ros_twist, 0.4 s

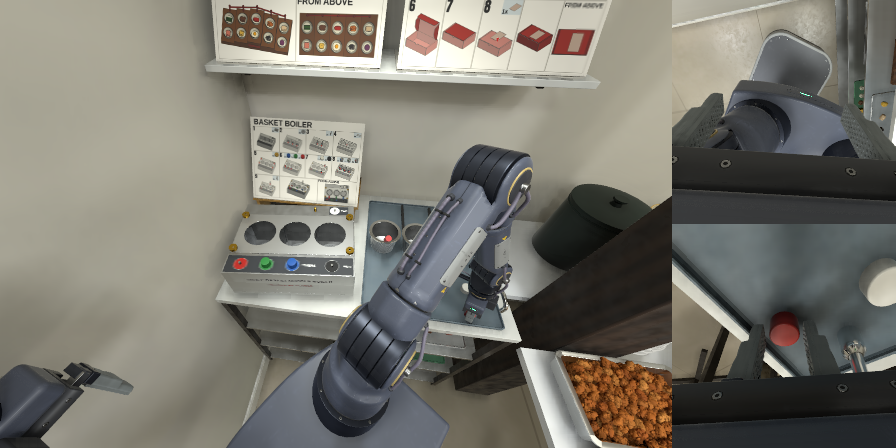R -83 -560 28, -19 -2 -98, 10 -100 0, 34. L 250 156 383, 0 0 -100, 34 -94 0, 110. Base. Head -47 48. Camera 24 -59 767, 46 -49 -74, -73 -68 0

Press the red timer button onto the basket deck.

right_twist: {linear: {x: 0.004, y: 0.001, z: 0.017}, angular: {x: 0.00, y: 0.00, z: 0.00}}
right_gripper: {position: 0.001}
left_twist: {linear: {x: 0.000, y: 0.000, z: 0.000}, angular: {x: 0.00, y: 0.00, z: 0.00}}
left_gripper: {position: 0.110}
cmd_vel: {linear: {x: 0.000, y: 0.000}, angular: {z: 0.000}}
head: {pan: 0.00, tilt: 0.00}
